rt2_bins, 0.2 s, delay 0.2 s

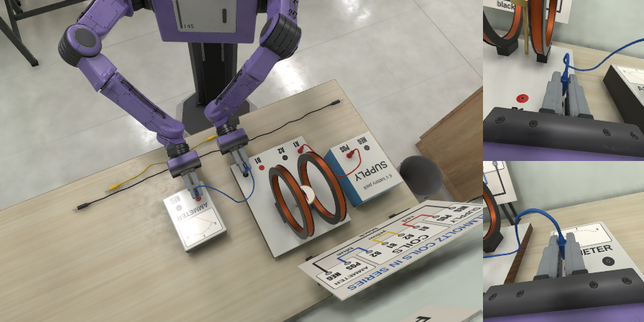R 691 -16 115, 89 42 -17, 42 -91 0, 11. L 595 133 82, 90 43 -12, 43 -90 0, 11. Base. Camera 966 84 1059, -37 3 -93, 0 100 4

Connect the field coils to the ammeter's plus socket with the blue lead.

0 129 129 124 128 128 128 255 128 128 126 128 128 128 254 128 128 128
